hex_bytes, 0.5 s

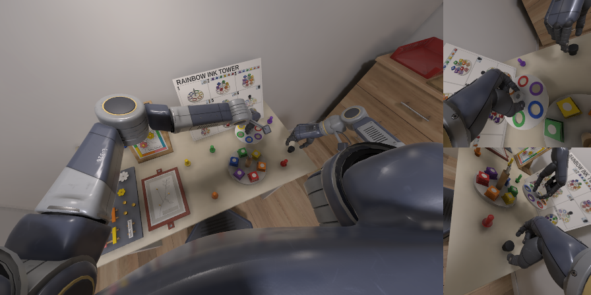R 343 598 356, -2 100 1, -97 -3 24, 31, tips 15 15 124, 15 78 125, 6 43 74, -10 40 66, -21 39 59. L 131 552 412, 1 100 2, -61 3 -79, 12, tips 15 -28 124, 15 -66 125, 6 -45 63, -10 -42 57, -22 -41 51. Base. Head -15 60. Camera 655, 0 87 50, 100 0 0

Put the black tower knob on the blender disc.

800800800800800800AE98008008008008008008008008008008008008008008008B38FB6F17FE834C74FFF800800800800800800800800800800800800800800800800800800800800
